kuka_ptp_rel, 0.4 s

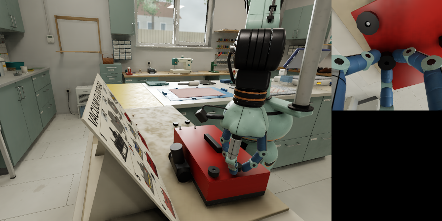R joints -45 45 75 -4 56 -166, 424 433 105, 0 0 -100, -84 -55 0, 19, tips 0 -18 146, 15 9 146, -15 9 146. Torso joints 311. Base. Camera 690 705 353, -30 -90 -33, -95 31 2

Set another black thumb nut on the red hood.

PTP_REL {A1 0.13, A2 0.02, A3 0.16, A4 0.09, A5 -0.15, A6 11.30}
GRIP(4.1)
